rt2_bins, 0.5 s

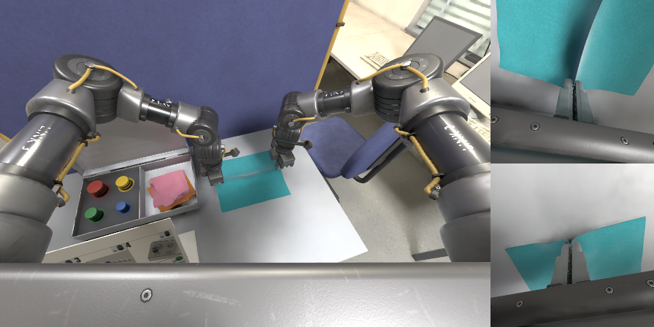R 530 -136 40, 0 0 -100, -96 -26 0, 3. L 464 107 39, 1 0 -100, -96 -26 -1, 3. Base. Head 0 56. Camera 121 0 672, 56 0 -83, 0 -100 0

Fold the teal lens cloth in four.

0 145 138 168 130 123 145 255 128 132 168 129 123 146 255 128 128 128 128 128
